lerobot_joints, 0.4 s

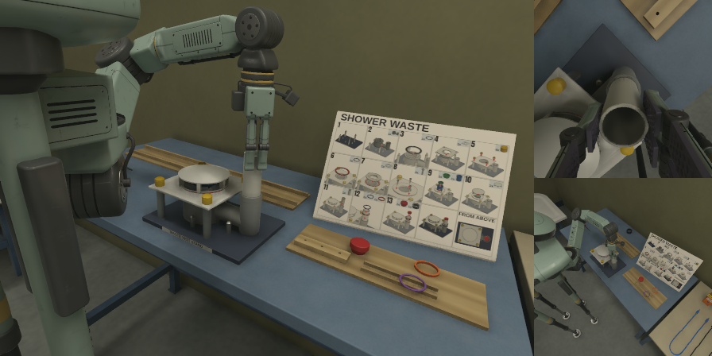R joints -47 114 56 125 51 101 -44, 502 -136 1045, 1 0 -100, -71 -71 -1, 38. Torso joints 618. Base. Camera -25 -473 1252, 81 46 -37, 52 -85 7
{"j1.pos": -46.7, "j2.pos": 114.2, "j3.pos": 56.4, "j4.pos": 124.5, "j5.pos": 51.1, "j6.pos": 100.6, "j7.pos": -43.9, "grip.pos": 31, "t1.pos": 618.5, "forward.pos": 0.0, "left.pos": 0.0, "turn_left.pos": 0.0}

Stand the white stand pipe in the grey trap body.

{"j1.pos": -46.7, "j2.pos": 114.1, "j3.pos": 56.5, "j4.pos": 124.9, "j5.pos": 51.3, "j6.pos": 100.3, "j7.pos": -44.0, "grip.pos": 24, "t1.pos": 618.5, "forward.pos": 0.0, "left.pos": 0.1, "turn_left.pos": 0.0}
